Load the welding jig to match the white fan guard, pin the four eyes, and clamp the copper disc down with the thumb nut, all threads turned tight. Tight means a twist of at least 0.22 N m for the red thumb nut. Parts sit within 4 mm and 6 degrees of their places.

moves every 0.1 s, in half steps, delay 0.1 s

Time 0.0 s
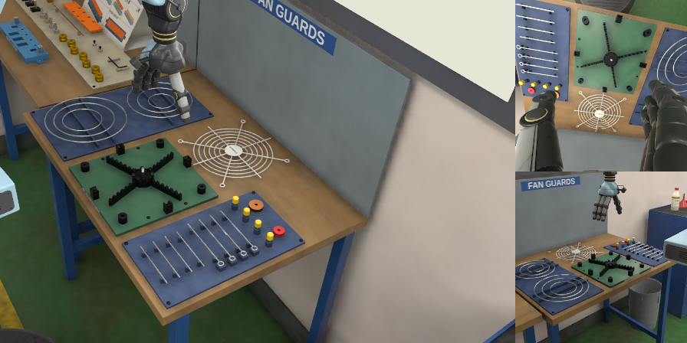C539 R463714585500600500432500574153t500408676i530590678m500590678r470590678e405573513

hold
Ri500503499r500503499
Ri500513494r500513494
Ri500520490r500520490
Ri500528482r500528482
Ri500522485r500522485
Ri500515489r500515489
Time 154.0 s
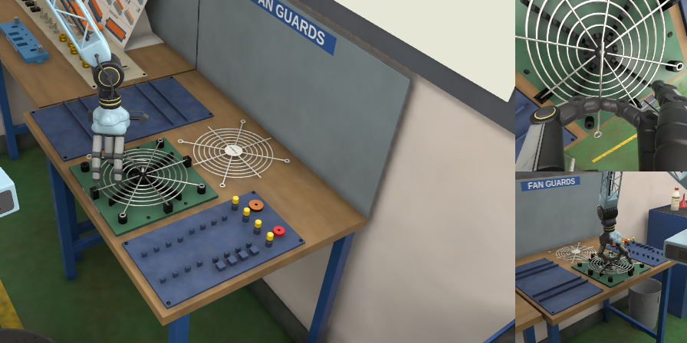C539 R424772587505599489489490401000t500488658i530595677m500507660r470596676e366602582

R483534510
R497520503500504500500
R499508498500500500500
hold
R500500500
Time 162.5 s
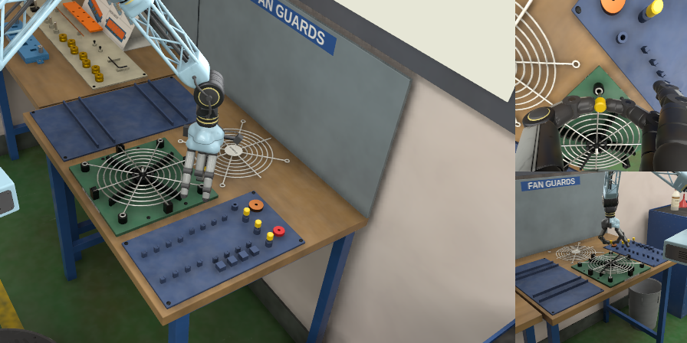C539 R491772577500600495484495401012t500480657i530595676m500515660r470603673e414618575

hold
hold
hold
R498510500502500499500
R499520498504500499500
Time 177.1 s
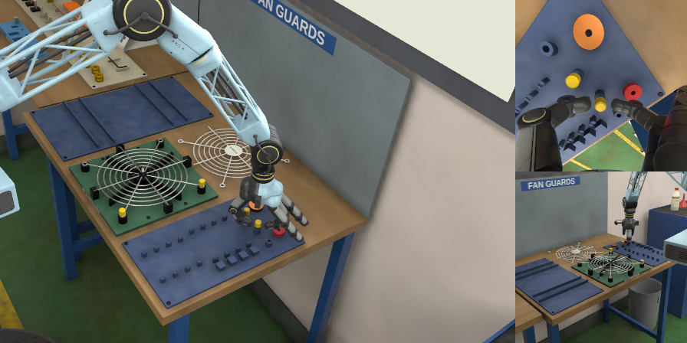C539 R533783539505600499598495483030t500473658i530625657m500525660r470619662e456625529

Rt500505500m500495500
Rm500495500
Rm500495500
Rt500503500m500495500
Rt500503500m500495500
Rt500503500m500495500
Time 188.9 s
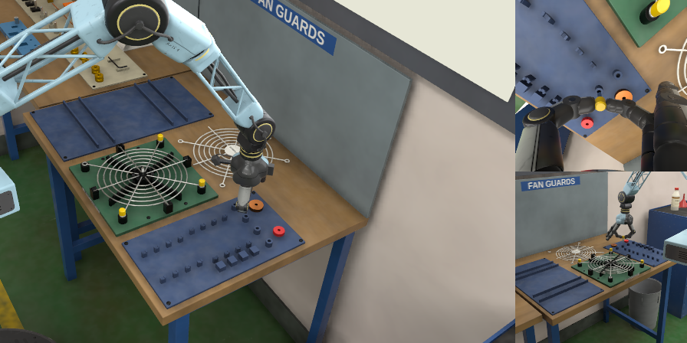C539 R520769553501600505516495598013t500480657i530605672m500515659r470605671e454612510

R376480543500500502500i500503498r500492504
R362498548
R360500549
R358500547r500496501
R360500547
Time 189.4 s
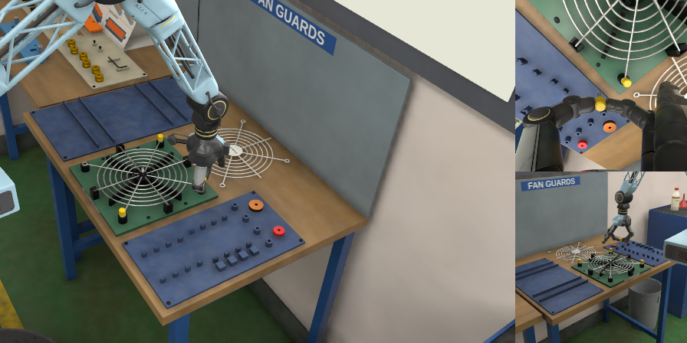C539 R486766565501600505516495598013t500480657i530606672m500515659r470597675e439599521

R360500547
R360500547
R360498547
R360498547
R362498548
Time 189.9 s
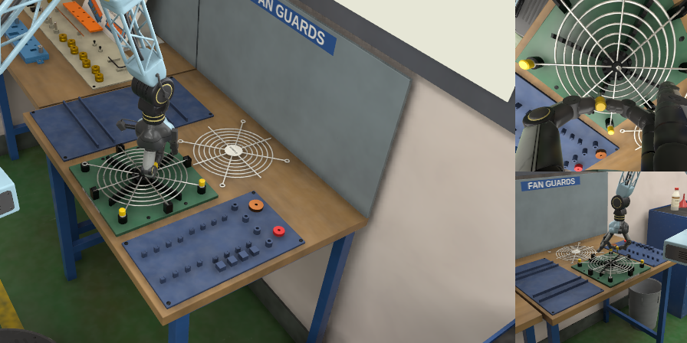C539 R451766576501600505517495598013t500480657i530606672m500515659r470594676e422591536

R365500546e432484555
R366500547e439488546
R365500544e442490543
R374500542e437492544
R385502539e432496547
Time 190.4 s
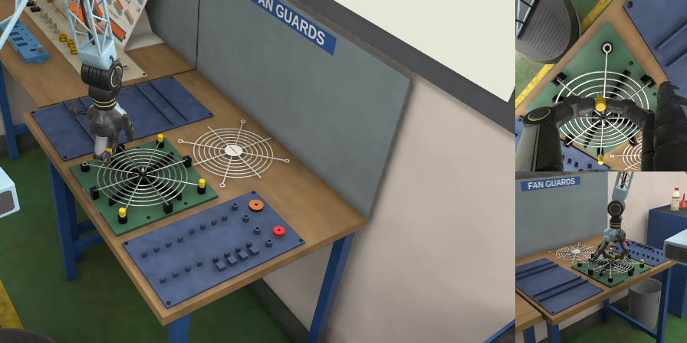C539 R417766588501600505517495598013t500480657i530606672m500515659r470594676e404587549

R412518529e445508552
R441534520e465522555
R470536511e487526544
R491526504e499520527
R500512500e503510511
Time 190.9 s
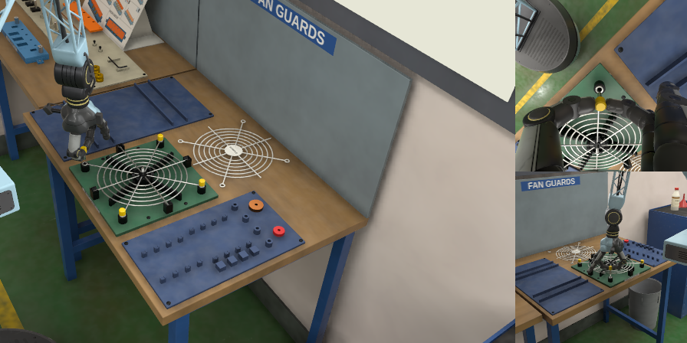C539 R403772593500600505517495599013t500480657i530606672m500515659r470594676e395591560

Re503504503
hold
hold
hold
R498508500
R498516501502500499500
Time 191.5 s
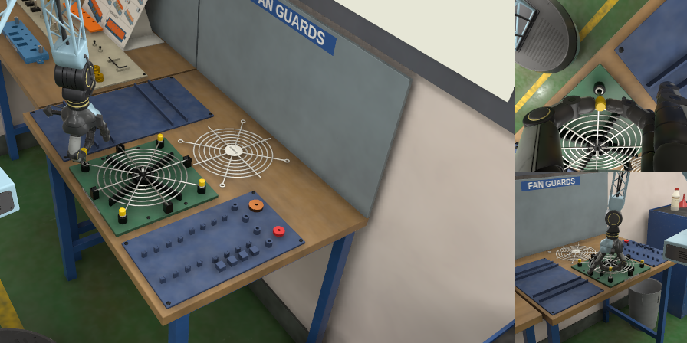C539 R403773592500600505516495599013t500480657i530606672m500515659r470594676e396592561

R498518501
R500514500
R500512498
R500512500
R500508500
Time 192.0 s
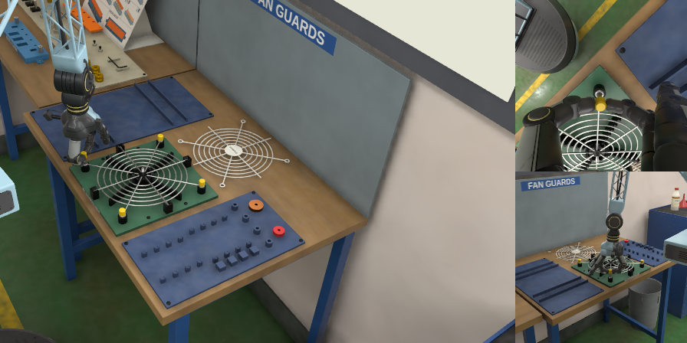C539 R403777593501600506516494598013t500480657i530606672m500515659r470594676e395595565

hold
hold
hold
hold
R500508500t500504498i500501499m500493497
R500514500t500499500i500501500m500499500
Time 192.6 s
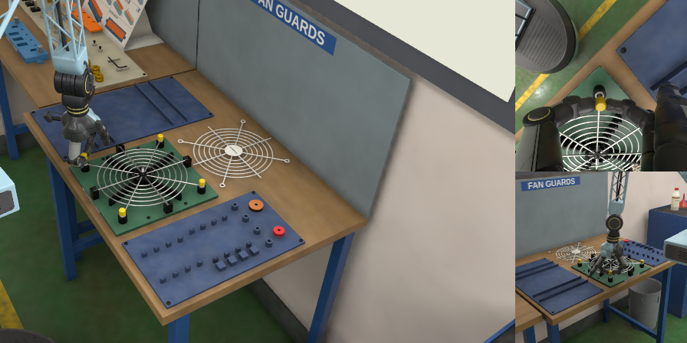C539 R403778593501600506516494598013t500480657i530606672m500515659r470594676e396596566

R500516500m500501500
R500512500t500499500i500502499
R500508500t500499500
R500506500m500501500r500502499
R500504500t500495500i500503498m500506499r500506498
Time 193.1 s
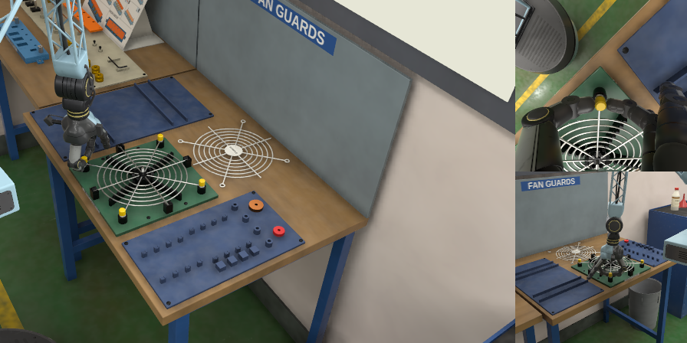C539 R403781593501600506516494598016t500478658i530606671m500517660r470594676e396598568

R500500498t500490500i500510493m500511499r500518491
R500480500t500488501i500513490m500513500r500518490
R502452499t500488501i500512490m500512501r500516490
R517418496t500491502i500509492m500509502r500515489
R540396489500496500500t500495501i500509492
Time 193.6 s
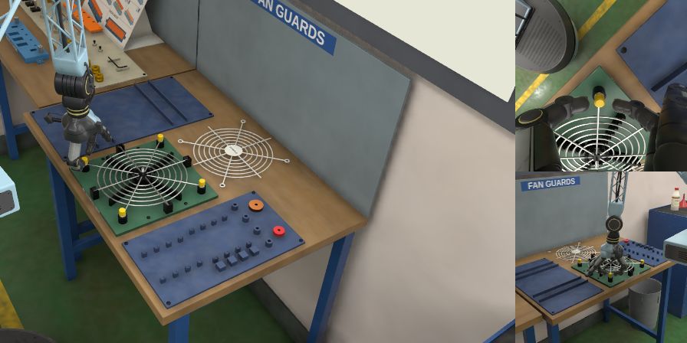C539 R403775593501600506516494598042t500466658i530616665m500531660r470614665e395591561

R583412482500492502500i500508493r500508494e537444394
R620446475498490501500i500507494r500504497e551474420
R643478472498488501500i500503497e562502450
R648494469498488501500i500505496e565514465
R649498468498488501500i500505496
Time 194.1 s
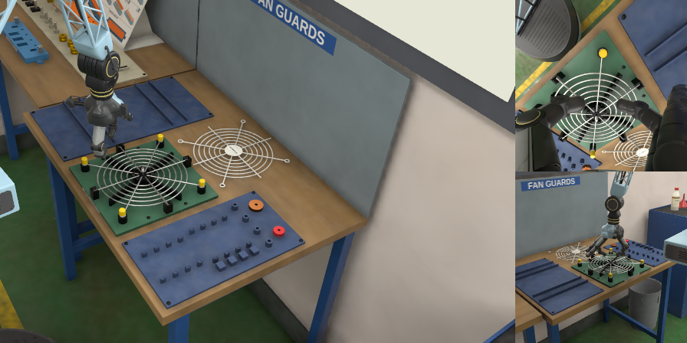C539 R429760587500600506508494600050t500462659i530620661m500535661r470624658e407585542

R650500468498488500500i500503497
R650500468498488500500i500504497
R649502468498488500500
R648500469499488498500
R650500470499488498500
